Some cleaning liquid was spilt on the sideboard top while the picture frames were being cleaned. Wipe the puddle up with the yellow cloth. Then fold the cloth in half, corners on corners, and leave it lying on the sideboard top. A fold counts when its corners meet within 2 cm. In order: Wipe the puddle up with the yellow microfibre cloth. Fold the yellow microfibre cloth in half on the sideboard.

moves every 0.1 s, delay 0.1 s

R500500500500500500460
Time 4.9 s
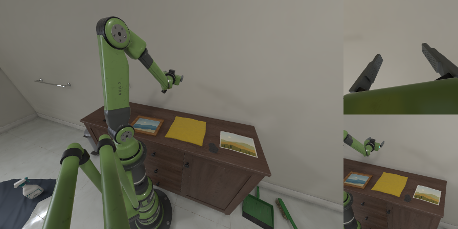C534 R502553444517512598404480519104

R501504500498498496460
R503510499495496489460
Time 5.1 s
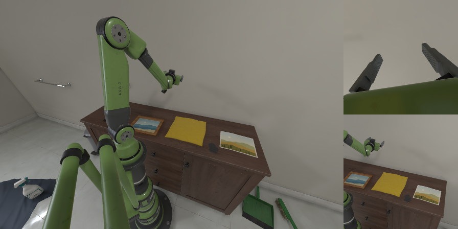C534 R502553444517512598404480519103

R506517498491493481460
R508522496487491475460
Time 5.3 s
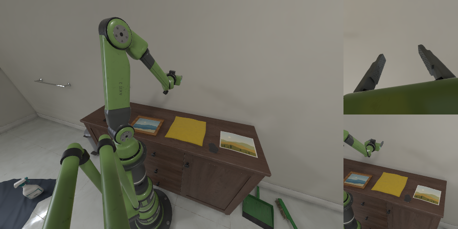C534 R503554444515514598402487517086

R510526495485489471461
R510528493485488470500
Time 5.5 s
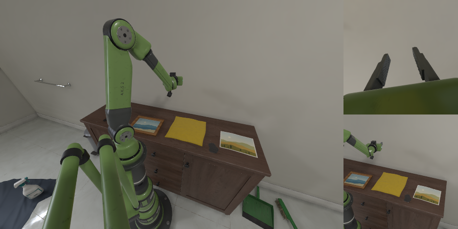C534 R505560443511522597401509510050

R512530492485487469500
R513530490485486470500
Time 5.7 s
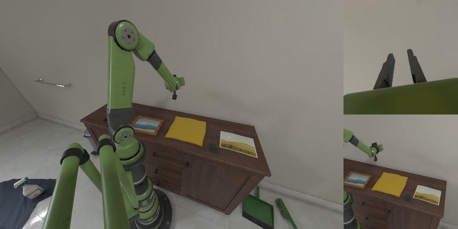C534 R507565441508530595405530499033

R514530488486485470500
R514529485486484471500
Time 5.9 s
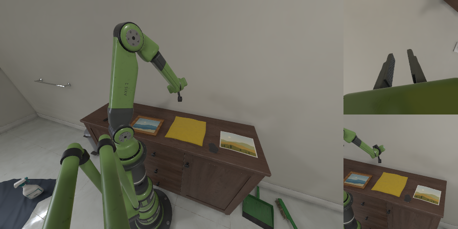C534 R509570440507536593411545489033

R515530483486484472500
R517530482486483472500
